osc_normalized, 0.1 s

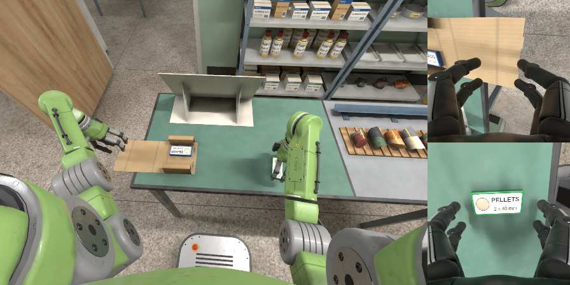R 441 -234 912, 0 0 -100, -99 16 0, 115, tips 18 -66 147, 18 66 147, -18 66 147, -18 -65 147. L 465 438 931, 0 -33 -94, -2 94 -33, 54, tips 18 35 146, 18 -35 146, -18 -35 146, -18 35 146. Base. Head 4 58. Camera 102 6 1595, 53 4 -85, 7 -100 0

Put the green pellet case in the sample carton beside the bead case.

[0.001, -0.009, -0.031, 0.000, 0.000, 0.000, -0.83, 0.000, 0.000, 0.000, 0.000, 0.000, 0.000, 0.000, 0.000, 0.000, 0.000, 0.000, 0.000, -0.002, 0.000, 0.001, 0.000, 0.000, 0.000, 0.14, 0.000, 0.000, 0.000, 0.000, 0.000, 0.000, 0.000, 0.000, 0.000, 0.000, 0.000, 0.000, 0.000, 0.000, 0.000, 0.000, 0.000]
